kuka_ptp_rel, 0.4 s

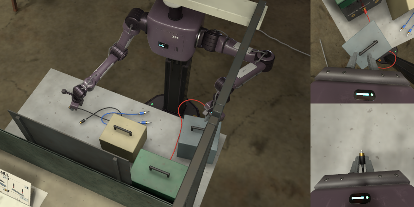R joints 6 20 11 77 7 -76 58, 480 -517 46, 8 -37 -92, -98 -22 0, 17. L joints 124 77 -116 114 -82 10 91, 447 343 342, 17 -13 -98, -58 -82 1, 32. Torso joints 873. Base. Camera 1442 405 2046, -50 -19 -85, -36 93 0

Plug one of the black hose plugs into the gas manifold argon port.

R: PTP_REL {A1 1.13, A2 0.39, A3 1.80, A4 -2.02, A5 -1.07, A6 0.93, A7 -1.13}
R: GRIP(0.0)
L: PTP_REL {A1 -0.01, A2 -0.05, A3 0.00, A4 -0.01, A5 0.01, A6 0.00, A7 0.04}
